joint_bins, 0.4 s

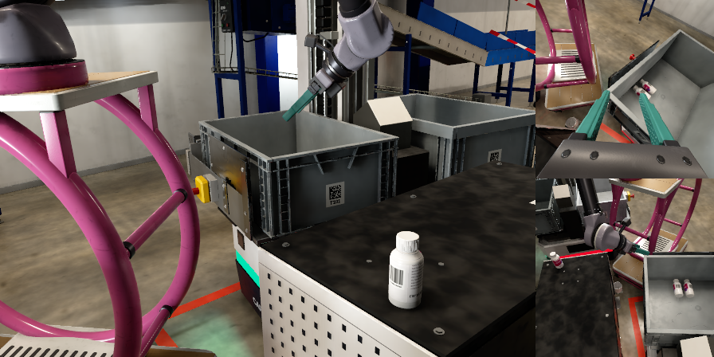R joints -8 65 25 88 -7 75 11, 630 248 889, -68 30 -67, 30 94 12, 54. Camera 755 -798 1073, -17 93 -31, 98 17 -5

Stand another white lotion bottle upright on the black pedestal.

94 124 122 120 105 120 132 172
